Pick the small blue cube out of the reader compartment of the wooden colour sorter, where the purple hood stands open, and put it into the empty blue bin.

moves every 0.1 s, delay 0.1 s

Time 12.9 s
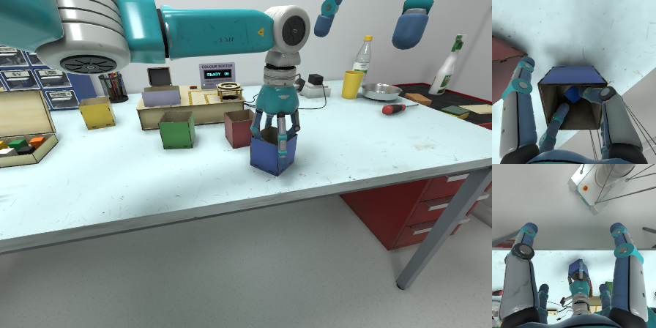C534 R538500308500600500414500552126t500427623i572500623m500572623r428500623e588468260 L519557361500600500599500511025t500519623i576500622m500480623r424500622e454501329

Li501500499r499500499
hold
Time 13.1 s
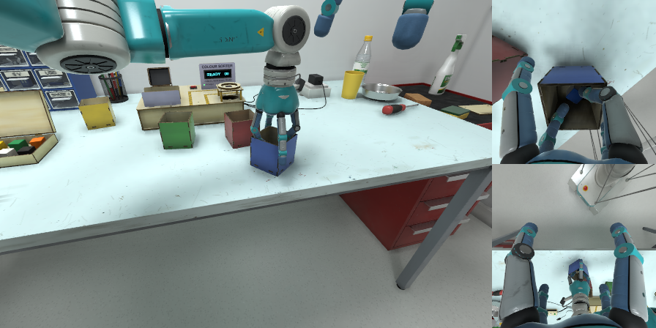C534 R538500308500600500414500552126t500427623i572500623m500572623r428500623e588468260 L519557361500600500599500511026t500519623i576500622m500479623r424500622e454501329

hold
Li501500500r499500500
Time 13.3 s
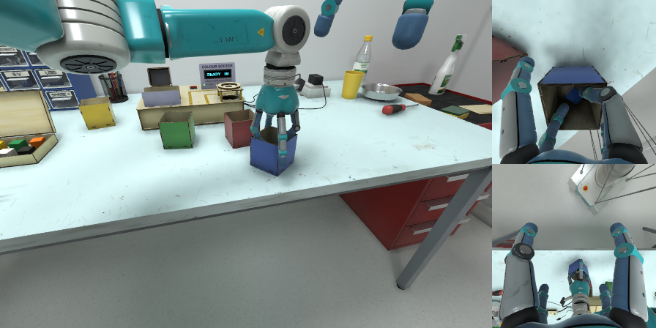C534 R538500308500600500414500552126t500427623i572500623m500572623r428500623e588468260 L519557361500600500599500511026t500519623i576500621m500479623r424500621e454501329

hold
L500499500
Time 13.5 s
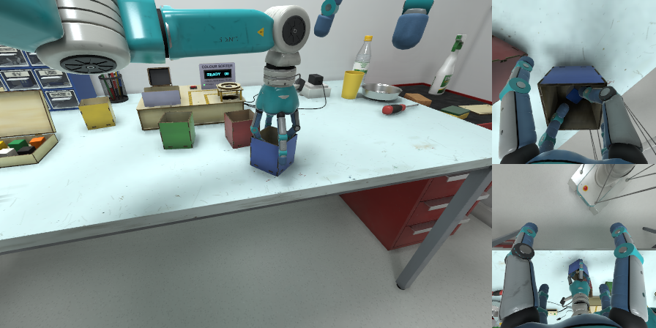C534 R538500308500600500414500552126t500427623i572500623m500572623r428500623e588468260 L519557361500600500599500511026t500519623i577500621m500479623r423500621e454501329

hold
L500499499
